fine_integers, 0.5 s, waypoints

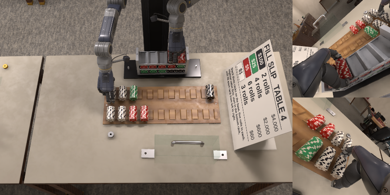R 423 -220 31, 0 0 -100, 100 1 0, 82, tips 15 -2 124, 24 96 125, 6 95 125, -10 40 66, -21 39 59. L 274 76 130, 0 0 -100, -100 -1 0, 60, tips 15 -9 125, 23 -85 125, 6 -85 125, -10 -42 56, -22 -42 51. Base. Camera 1061 -5 1303, -43 -3 -90, -1 100 -3
42341,-22030,3140,-22107,-22277,-37,8196,1535,-176,12403,2378,9563,12524,601,9477,12489,-988,4032,6578,-2131,3945,5931,27399,7636,12976,22319,-22085,15,6048,1505,-947,12453,2350,-8489,12532,642,-8500,12499,-970,-4224,5593,-2194,-4200,5080,0,0,0

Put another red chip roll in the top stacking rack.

42356,-22030,3143,-22111,-22280,-30,8213,1545,-197,12399,2374,9569,12486,644,9500,12490,-1039,4030,6596,-2114,3948,5919,27384,7631,12945,22326,-22080,30,7620,1515,117,12448,2349,-9400,12534,648,-9481,12519,-970,-4124,5793,-2194,-4100,5180,-23,-1,0
